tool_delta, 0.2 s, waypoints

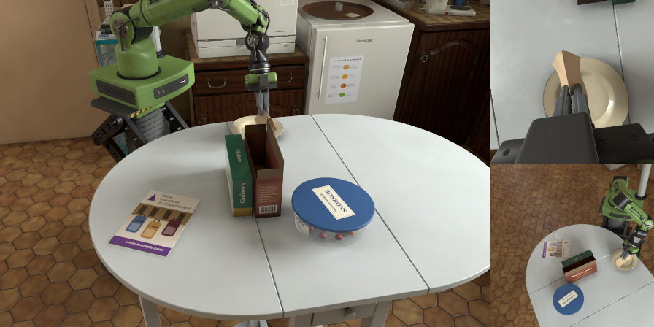R 60 600 1173, 10 90 -43, -98 1 -20, 7. Camera 690, 0 57 82, 100 0 0

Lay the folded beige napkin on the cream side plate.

R477513501498499500498
